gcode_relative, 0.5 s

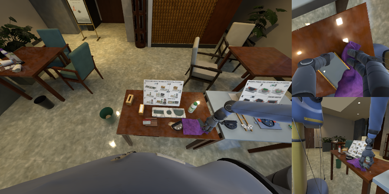R 516 -565 788, -2 1 -100, -93 37 2, 36, tips 0 -28 176, 15 30 178, -15 30 178. Base. Camera 128 -4 1743, 60 5 -80, 8 -100 -1

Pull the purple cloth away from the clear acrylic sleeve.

G91 G1 X7.0 Y-21.2 Z0.0 A-0.2 B-0.1 C0.2 S39.0
M100 (thumb) 0.0 -3.8 0.2
